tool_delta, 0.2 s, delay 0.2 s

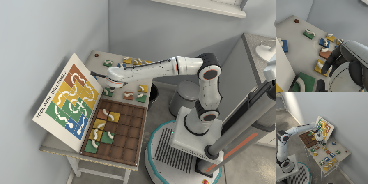R -50 872 744, -12 99 7, 26 -4 97, 7, tips 24 46 155, 25 87 157, 9 63 103, -14 57 92, -30 56 84. Base. Camera 930, 9 77 63, 99 -11 0

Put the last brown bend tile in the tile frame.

R509610512502492458499t500500500i500499500m500500502r500500501l500500500 B500500500
